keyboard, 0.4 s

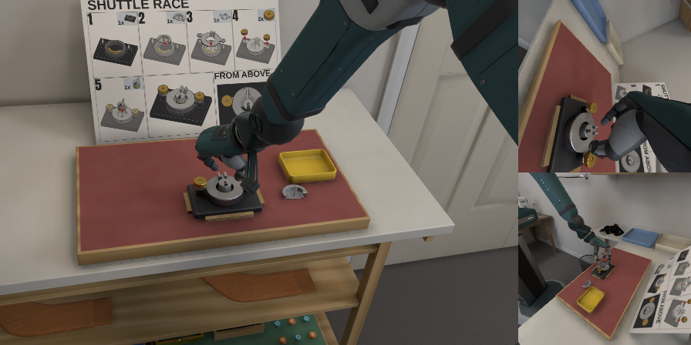R -3 592 755, 20 90 39, -89 0 45, 20, tips 15 22 124, 15 71 125, 6 44 74. Base. Camera 689, 6 62 79, 100 -9 0

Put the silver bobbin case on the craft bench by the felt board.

> a1 f11 s1 x1 thumb 0 -5 1 index 0 4 1 middle 1 0 0
